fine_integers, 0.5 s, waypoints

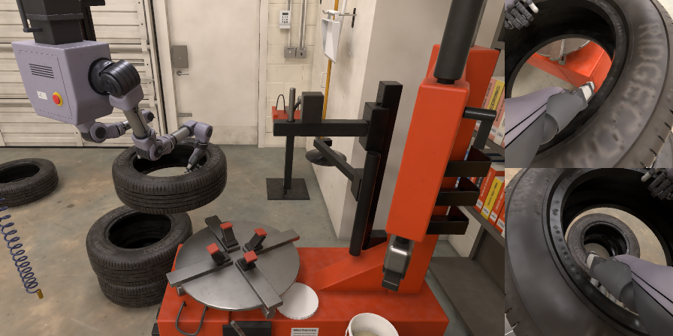R 433 -218 914, -13 -49 -86, -9 87 -48, 0, tips 54 100 77, 24 74 102, 5 69 103, -13 68 100, -33 70 87. L 433 226 916, -15 49 -86, 7 87 49, 0, tips 60 -98 78, 23 -71 100, 5 -67 99, -13 -64 97, -33 -70 90. Base. Camera -746 -1161 1732, 78 43 -46, 49 -87 1
43266,-21840,91413,842,-28979,7528,0,5430,9969,7729,2362,7444,10246,500,6897,10253,-1312,6806,9959,-3332,7004,8698,43319,22616,91607,-489,-28822,-7638,0,6048,-9846,7847,2338,-7110,9995,500,-6719,9889,-1282,-6410,9697,-3321,-6976,8955,0,0,0

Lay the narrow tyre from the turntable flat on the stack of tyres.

44236,-22610,93019,372,-29398,7020,0,5486,10035,7768,2345,6696,9725,500,6311,9803,-1297,6203,9505,-3196,6424,8427,44214,22709,92904,-522,-29364,-6996,0,6432,-9594,7950,2335,-6550,9608,500,-6268,9539,-1282,-5999,9368,-3221,-6485,8687,-60,10968,2475
